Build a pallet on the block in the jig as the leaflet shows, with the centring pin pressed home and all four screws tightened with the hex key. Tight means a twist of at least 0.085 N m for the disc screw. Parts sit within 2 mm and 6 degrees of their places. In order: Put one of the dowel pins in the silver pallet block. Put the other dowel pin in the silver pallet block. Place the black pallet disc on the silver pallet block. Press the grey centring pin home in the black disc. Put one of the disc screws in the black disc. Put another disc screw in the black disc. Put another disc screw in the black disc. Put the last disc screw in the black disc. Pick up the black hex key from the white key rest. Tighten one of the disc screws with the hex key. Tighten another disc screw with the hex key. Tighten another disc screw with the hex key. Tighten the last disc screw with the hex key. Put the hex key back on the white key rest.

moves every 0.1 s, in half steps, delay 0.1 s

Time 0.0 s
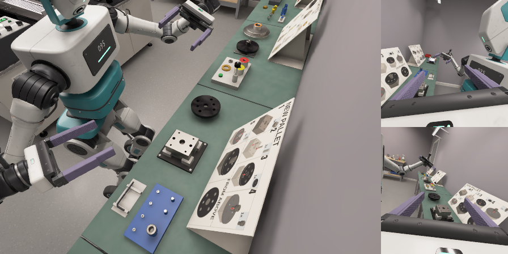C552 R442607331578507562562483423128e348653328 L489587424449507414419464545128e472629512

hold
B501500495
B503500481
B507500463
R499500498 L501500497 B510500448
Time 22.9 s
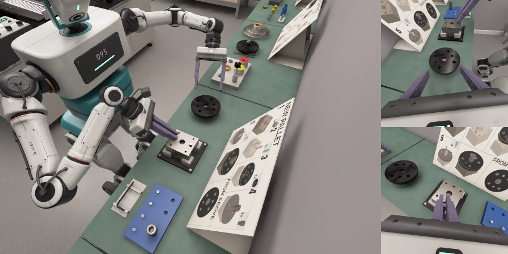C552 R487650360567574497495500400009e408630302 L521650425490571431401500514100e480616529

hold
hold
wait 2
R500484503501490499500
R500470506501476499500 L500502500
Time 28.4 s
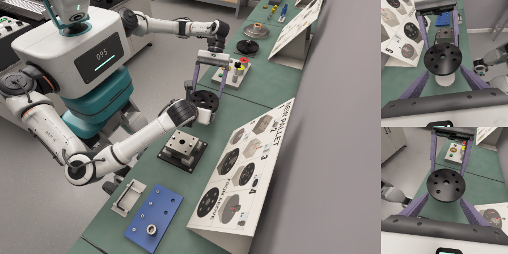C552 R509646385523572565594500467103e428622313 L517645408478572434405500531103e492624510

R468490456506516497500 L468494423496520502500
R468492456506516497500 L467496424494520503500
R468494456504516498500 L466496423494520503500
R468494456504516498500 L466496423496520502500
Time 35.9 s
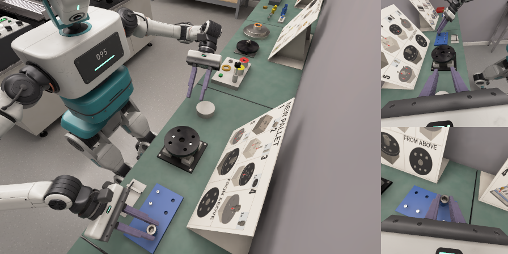C552 R475657282568571483477500403027e353608291 L505634393475561425405500532040e495627505

R508428527499498499500 L499500501
R514424549499494499500
R519424567500492500500
R522432579501490499500
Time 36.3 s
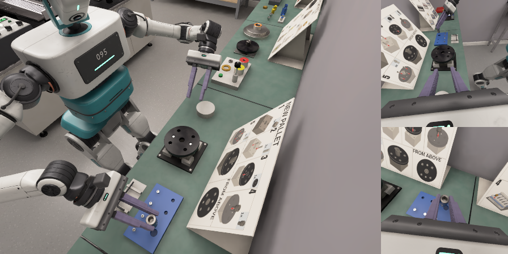C552 R476644287569571484478499402027e356608290 L505634393475561425405500532040e495627505

R526448591501490499500
R526468600500490500500
R528486604500492500500e576520498
R529496605501492499500e579522504
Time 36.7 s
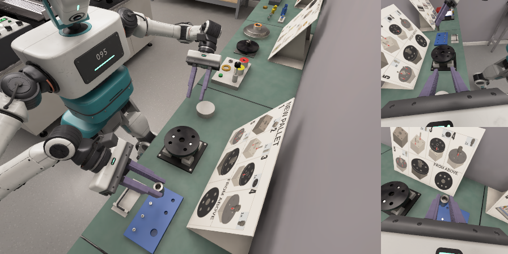C552 R481632307570571489485499401027e369613288 L505634393475562425405500532040e495627505

R531498607501490499500e587526511
R528500607500490500500e594524518
R528500607500490500500e594518523
R528500607501492499500e596514530
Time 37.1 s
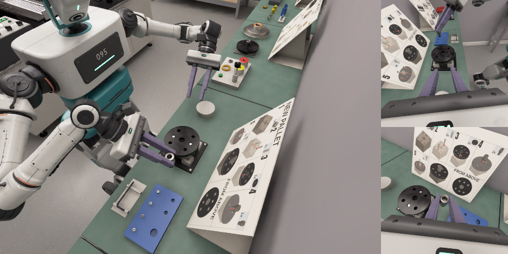C552 R488632330570571494492499400027e389618291 L505634393475562425405500532040e495627505

R527502603501492499500
R523504591500492500500
R517516563500494500500
R508528535
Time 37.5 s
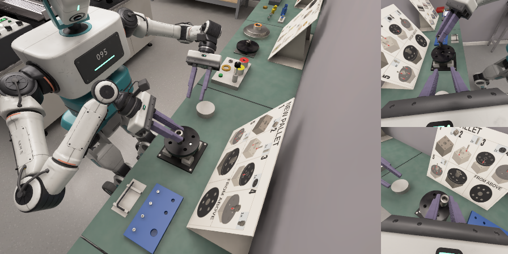C552 R494633351571571498497499400027e409620298 L505634393475562425405500532040e495627505

R503522514503498500500
hold
hold
hold
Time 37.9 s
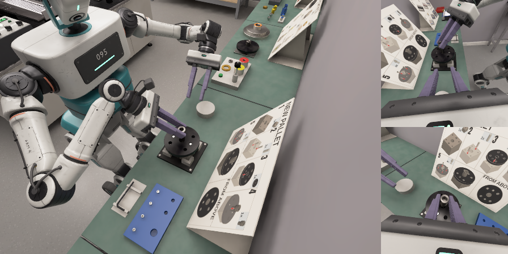C552 R495637356571571500499500400027e411623300 L505634393475562425405500532040e495627505

hold
R499502499
R497506500
R499508501
R500508500
R500508500
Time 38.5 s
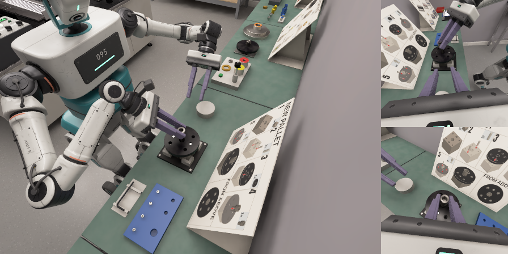C552 R495638356571571500499500400027e410623300 L505634393475561425405500532040e495627505

R500510500
R500512500
R500516500499500501500
hold
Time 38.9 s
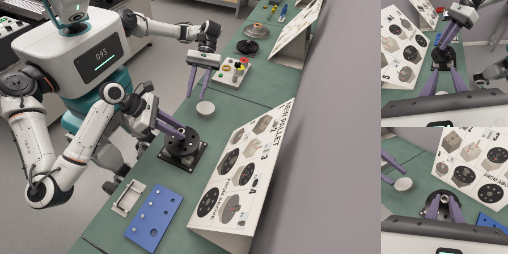C552 R495639356571570499499500400027e409624300 L505633393475561425405500532040e495627505

hold
R500502500
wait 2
R500508500
R500516500
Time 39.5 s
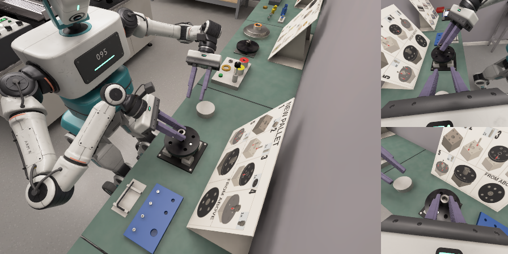C552 R495640356571571499499500400027e409625300 L505634393475561425405500532040e495627505

R500520500
R500520500
R500522500
R500528500
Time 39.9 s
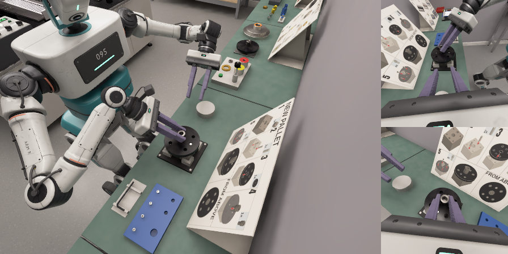C552 R495643356572570499499499400027e408626300 L505633393475561425405500532040e495627505

R500534500
R500532500
R500526500
hold
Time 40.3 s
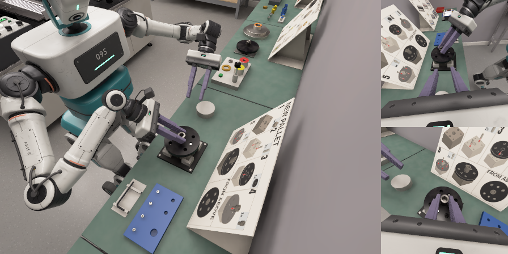C552 R495645356573569499499499400028e406628300 L504633393475561425405500532040e495627505

hold
R500516500
R500510500
R500502500
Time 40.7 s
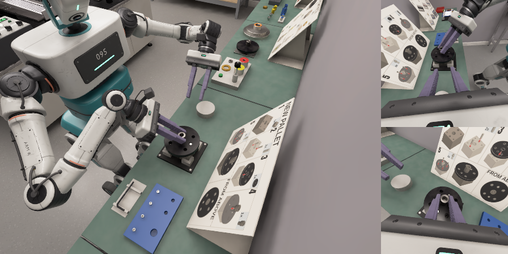C552 R495645356572569499499500400027e406628300 L505634393475561425405500532040e495627505

R500496500
R500494500
hold
hold
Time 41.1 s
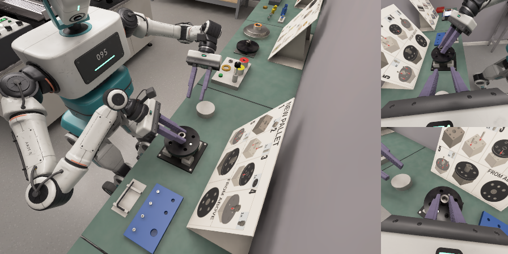C552 R495645356571571499499500400027e407627300 L505634393475561425405500532040e495627505

R499496501
R500498500500500500519
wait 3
R497504500
hold
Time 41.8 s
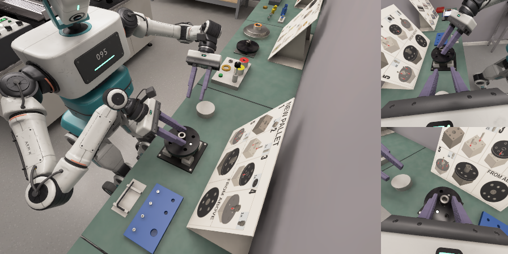C552 R495644356571571499499500400046e408627300 L505633393475561425405500532040e495627505

hold
hold
hold
R500478500502506507500
R497458497503510517497
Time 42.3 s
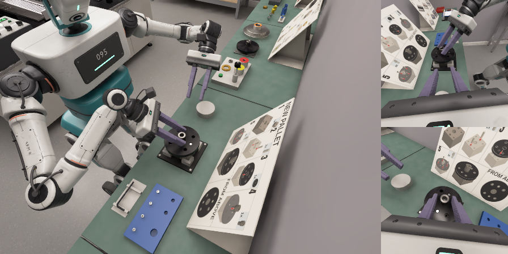C552 R495645356571571499499500400046e407627300 L505634393475561425405500532040e495627505

R491454483505514524500
R481464465508516527500e524446495
R470484444508516530500e494446478
R466504426508516530500e470452468
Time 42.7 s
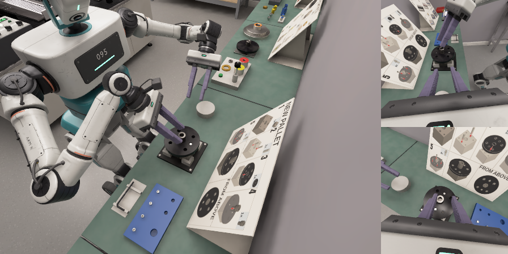C552 R493636352558581496489503401046e416618301 L505634393475561425405500532040e495627505

R463516420506516528500e460464470
R464520422506518528500e458466471
R466526426508518530491e467476480
R467534430506516531487e477482486
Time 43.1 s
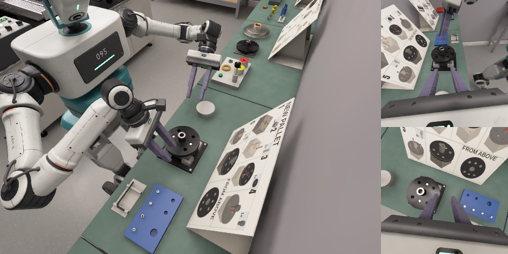C552 R484639334536593495474505404035e408609295 L505634393475561425405500532040e494626505

R467542436505516530500e480486489
R469546440506518528497e480482489
R473552447506518528500e487490493
R476552452506516525500e501504501
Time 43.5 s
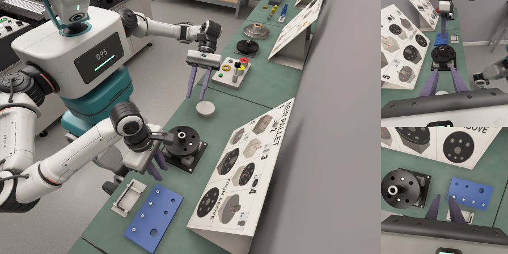C552 R477649320514599497461503408027e403606292 L505634393475561425405500532040e495627505

R481546465505512521500
R485536475503508514500
R493520487
R498506496499502501500
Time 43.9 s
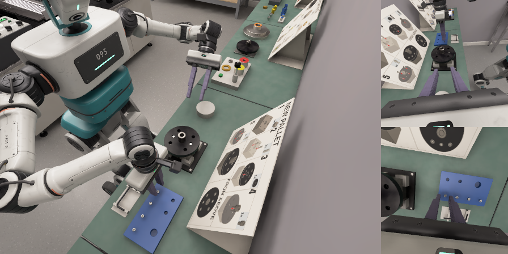C552 R473658313500600500454501411027e403607292 L505634393475561425405500532040e495627505

hold
R501498501
hold
hold
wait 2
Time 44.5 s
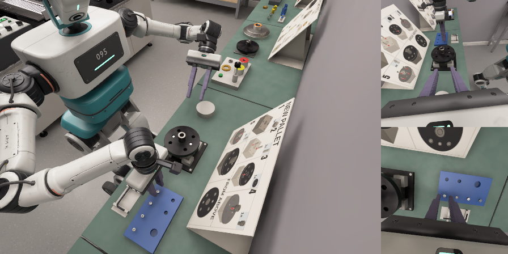C552 R473658313500600500453500412027e403607292 L505634393475561425405500532040e495627505

hold
R500512500500500500496
R500526500500500500495
R499530499
R499524499
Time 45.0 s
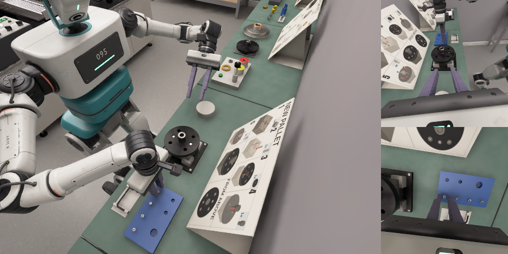C552 R473661313500600500453500412022e402609292 L505634393475561425405500532040e495627505

R500514500
hold
hold
R500500500500500500478
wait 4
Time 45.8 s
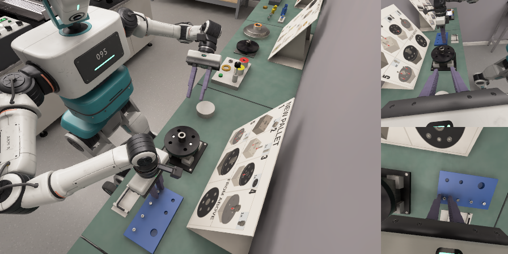C552 R473664313500600500453500412022e402610292 L505634393475561425405500532040e495627505

hold
hold
hold
hold
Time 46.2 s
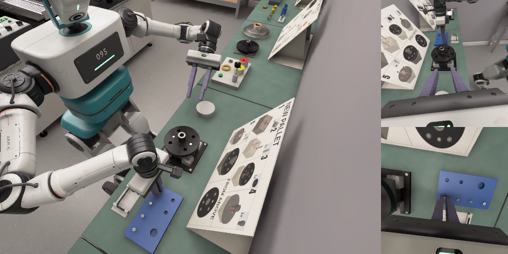C552 R473664313500600500453500412008e402610292 L505634393475561425405500532040e495627505

hold
R500478500
R503454503500498500500
R512436517500492500500e523454502
R519428532501486501500e533434506
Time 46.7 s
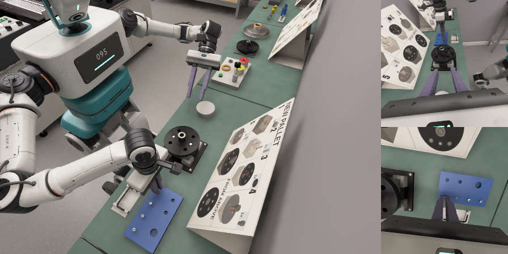C552 R473657314500600500454500411008e403608292 L505634393475561425405500532040e495627505

R526420542500484500500e540426513 Le500500500
R531422549500482500500e542424520
R538434558500482500500e549430530
R547448570500482500500e556440540
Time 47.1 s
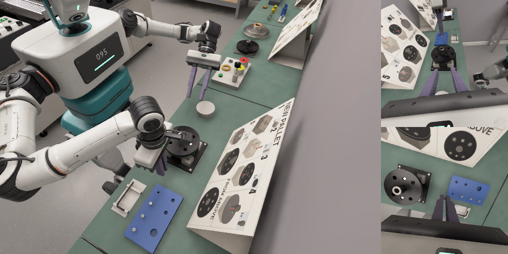C552 R480641323500600499466500406008e411593295 L505634393475562425405500532040e495627505

R551468577500480500500e561454547
R553486581500480500500e564474552
R553496584501482499500
R556500584501482499500
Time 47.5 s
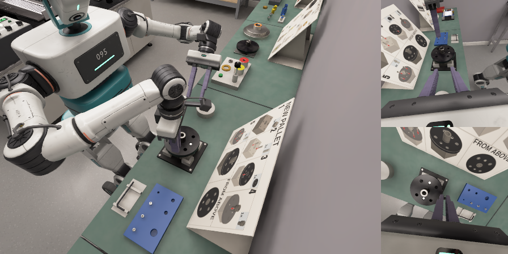C552 R491635340499600499480499402008e424583305 L505634393475562425405500532040e495627505

R553500581501484499500
R548506574501486499500
R534520552500488497500
R519534529
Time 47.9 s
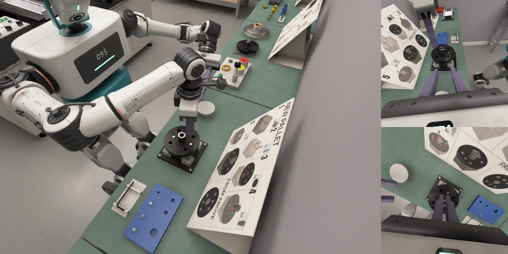C552 R502636357499600500492500400008e437582319 L505634393475562425405500532040e495627505

R509540511
R503538503
R500524500
hold
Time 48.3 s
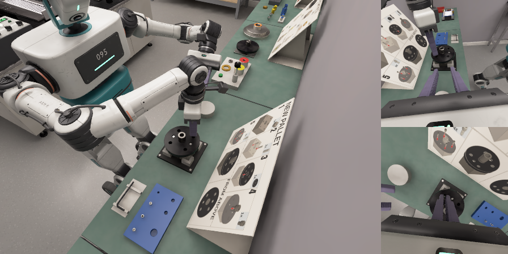C552 R503644359500600500493500400008e439586321 L505634393475561425405500532040e495627505

hold
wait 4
R500504500
R500508500500498500500
R500510500
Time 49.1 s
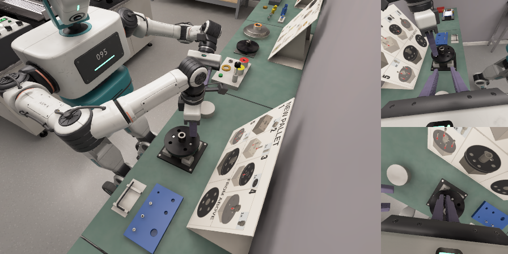C552 R503644359500600500493500400008e439586321 L505634393475561425405500532040e495627505

R500510500
R500510500
R500510500
R500512500
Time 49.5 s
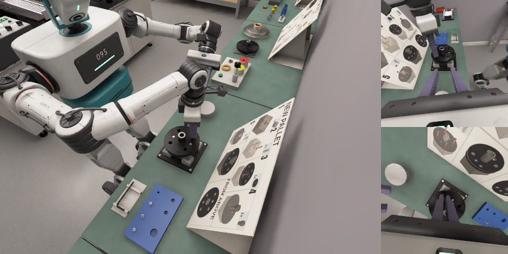C552 R503646359500600500494500400008e439587321 L505634393475561425405500532040e495627505

R500512500
R500508500
hold
hold
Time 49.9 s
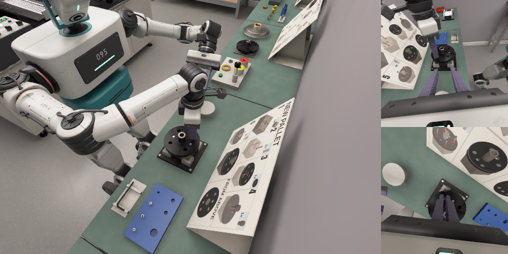C552 R503648359500600500494500400008e439588320 L505634393475561425405500532040e495627505

hold
R500500500500500500514
hold
hold
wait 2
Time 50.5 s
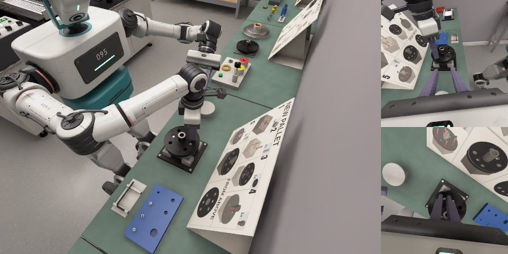C552 R503649359500600500494500400022e439588320 L505634393475561425405500532040e495627505

hold
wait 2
R500468500
R497440494500502500500
R482442472500506500500
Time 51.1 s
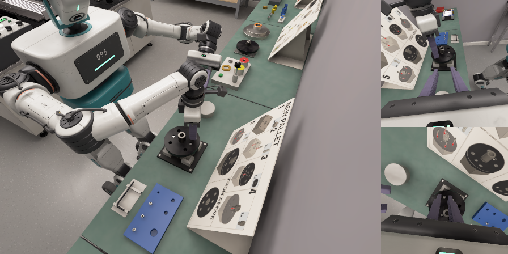C552 R503646359500600500494500400022e439587321 L505634393475561425405500532040e495627505

R463462443499510501500
R451484421500514500500
R447500414501518501503
R444508411501518501500
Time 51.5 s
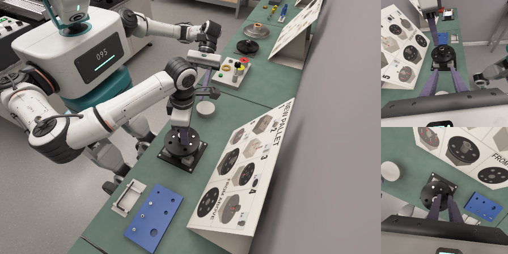C552 R495637346501600500485500401022e432583312 L505634393475561425405500532040e495627505

R444510411499518501500
R443516412499518501500
R444526414500518503500
R448536415501518501500
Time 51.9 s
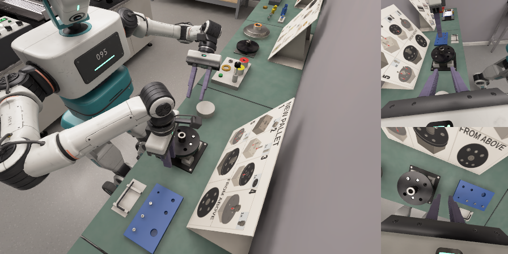C552 R483640327501600500472500404025e417586299 L505634393475561425405500532040e495627505

R450546419500518500500
R454556426499518501500
R459558433499516501500
R468550447500512500500
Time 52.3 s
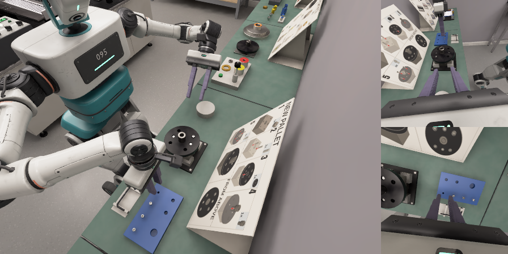C552 R473649312500600500460500408025e402592291 L505634393475561425405500532040e495627505

R476538464500510500500e470510491
R487520482e484498496
R497506494e496500499
Re500502500
